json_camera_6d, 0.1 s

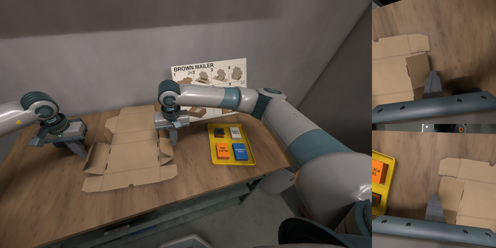R -53 81 666, 0 69 72, -98 13 -12, 0. L -429 128 620, -1 70 72, -98 12 -12, 0. Base. Head -14 46. Camera 1460, 0 -69 -72
{"right": {"position": [-0.053, 0.081, 0.666], "rotation": [0.175, 0.711, -0.682, -0.985, 0.129, -0.118], "gripper": 0.000}, "left": {"position": [-0.429, 0.128, 0.620], "rotation": [0.173, 0.707, -0.686, -0.985, 0.120, -0.124], "gripper": 0.000}, "base": [0.000, 0.000, 0.000], "head": [-0.243, 0.803]}

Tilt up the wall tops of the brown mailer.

{"right": {"position": [-0.022, 0.099, 0.668], "rotation": [0.175, 0.711, -0.681, -0.985, 0.126, -0.122], "gripper": 0.000}, "left": {"position": [-0.452, 0.154, 0.615], "rotation": [0.175, 0.709, -0.683, -0.985, 0.125, -0.123], "gripper": 0.000}, "base": [0.000, 0.000, 0.000], "head": [-0.244, 0.801]}
